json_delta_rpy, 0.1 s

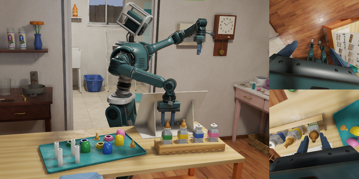R 414 -549 152, 0 0 -100, -90 -45 0, 38. L 494 176 458, 0 0 -100, 0 -100 0, 110. Base. Camera 636 -1941 689, -27 93 -25, 96 29 3

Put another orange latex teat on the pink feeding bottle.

{"right": {"position": {"x": 0.0, "y": 0.1, "z": 11.6}}}
